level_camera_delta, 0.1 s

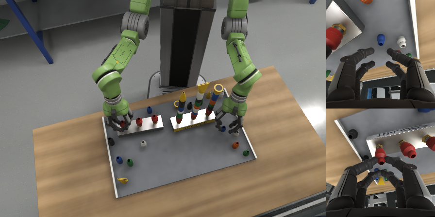R -158 885 364, 7 96 -28, 100 -6 5, 11, tips 18 -12 145, 18 16 147, -18 5 146, -18 -5 146. L 273 915 374, -12 91 -39, 96 0 -29, 28, tips 18 21 147, 18 -22 146, -18 -22 147, -18 21 147. Base. Camera 992, 1 89 45, 100 -1 0

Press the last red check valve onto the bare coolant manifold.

R500514502501500500489t500530481i500455467m500457464r500543464 L499500499500500500501i500500500m500500499r500500499 B500500500
